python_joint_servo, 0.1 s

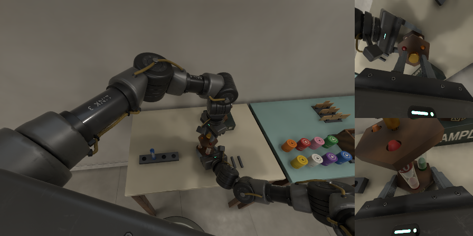R joints 44 21 -111 85 33 -37 -118, 528 -30 18, 74 45 -50, 52 -86 0, 83. L joints 84 -9 -109 63 -71 3 118, 536 -26 141, 0 0 -100, 71 71 0, 34. Torso joints 917. Base. Head 15 51. Camera 124 19 757, 61 16 -78, 25 -97 0
right.servo_j([0.763, 0.372, -1.941, 1.484, 0.583, -0.638, -2.066])
right.gripper.move(0.083)
left.servo_j([1.462, -0.153, -1.906, 1.101, -1.237, 0.046, 2.063])
left.gripper.move(0.034)
torso.move(0.917)
base.move(0.000, 0.000, 0.000)
head.move(0.256, 0.894)

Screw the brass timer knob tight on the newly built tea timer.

right.servo_j([0.768, 0.377, -1.939, 1.497, 0.582, -0.645, -2.068])
right.gripper.move(0.077)
left.servo_j([1.461, -0.150, -1.888, 1.101, -1.253, 0.038, 2.329])
left.gripper.move(0.021)
torso.move(0.913)
